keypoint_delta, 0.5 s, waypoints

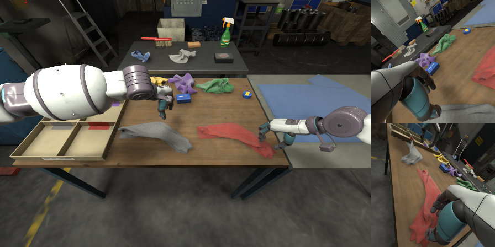R 383 543 339, 1 100 0, -72 0 70, 44, tips 21 26 153, 30 90 155, 6 90 155. L -91 472 466, 0 100 -1, -29 -1 -96, 44, tips 22 -25 154, 30 -90 155, 6 -90 155. Base. Head 0 50. Camera 1407, 0 77 64, 100 0 0

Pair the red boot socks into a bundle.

R499522496501501497495500504t501498500i500501500m500502500 L500500500501500504498500495t500500500i500500500m500500500 B500500500 E499500
